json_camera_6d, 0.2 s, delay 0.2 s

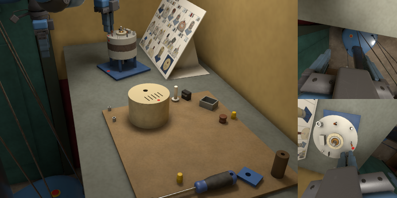R -163 -286 1220, 1 86 51, -58 42 -70, 9. L -400 -193 1168, 1 86 51, 28 49 -83, 94. Base. Camera 1406, -1 -86 -51
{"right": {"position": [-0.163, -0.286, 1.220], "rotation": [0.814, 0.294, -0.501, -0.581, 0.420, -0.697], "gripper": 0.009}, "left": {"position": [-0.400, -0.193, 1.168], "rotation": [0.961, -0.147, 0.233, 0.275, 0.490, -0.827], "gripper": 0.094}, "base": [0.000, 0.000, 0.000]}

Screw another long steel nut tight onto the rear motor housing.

{"right": {"position": [-0.163, -0.287, 1.220], "rotation": [0.813, 0.295, -0.502, -0.582, 0.419, -0.696], "gripper": 0.024}, "left": {"position": [-0.400, -0.193, 1.168], "rotation": [0.961, -0.147, 0.233, 0.275, 0.490, -0.827], "gripper": 0.094}, "base": [0.000, 0.000, 0.000]}
